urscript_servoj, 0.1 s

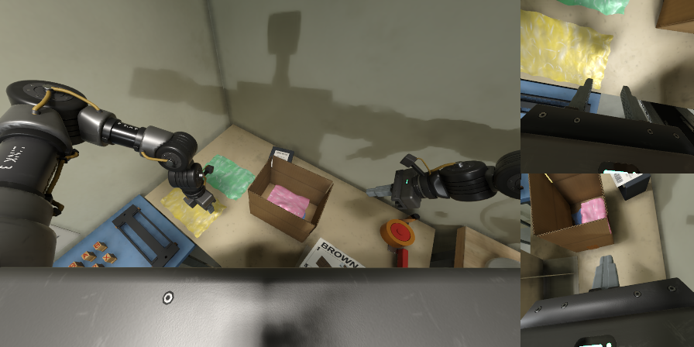R joints 76 87 -94 129 -43 2 67, 388 -364 278, 29 50 -82, 87 -50 0, 0. L joints 88 28 -120 122 -64 -17 -36, 387 207 170, -1 0 -100, -60 -80 0, 50. Torso joints 900. Base. Head 0 56. Camera 121 0 784, 56 0 -83, 0 -100 0
servoj([1.3338, 1.5160, -1.6429, 2.2440, -0.7588, 0.0264, 1.1774]) # right
rq_move(255) # right
servoj([1.5428, 0.4898, -2.1029, 2.1377, -1.1113, -0.2951, -0.6293]) # left
rq_move(139) # left
set_torso([0.900])
set_base([0.000, 0.000, 0.0000])
set_head([0.0012, 0.9772])

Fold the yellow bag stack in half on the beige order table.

servoj([1.3347, 1.5160, -1.6422, 2.2458, -0.7599, 0.0257, 1.1790]) # right
servoj([1.4071, 0.5166, -2.1412, 2.0175, -1.0244, -0.3970, -0.7979]) # left
set_base([0.000, 0.000, -0.0003])
set_head([0.0036, 0.9781])
